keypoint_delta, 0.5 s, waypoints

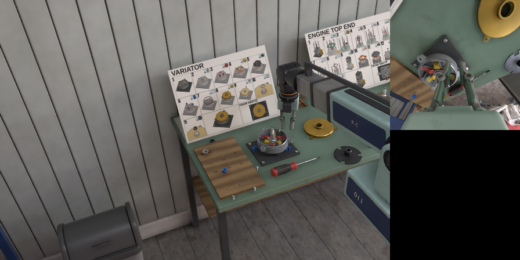R 239 1041 1310, -1 100 0, 97 0 -25, 18. Base. Camera 1120, -7 62 78, 99 11 0

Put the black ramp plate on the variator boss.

R698532408506501513494501489 B500500500
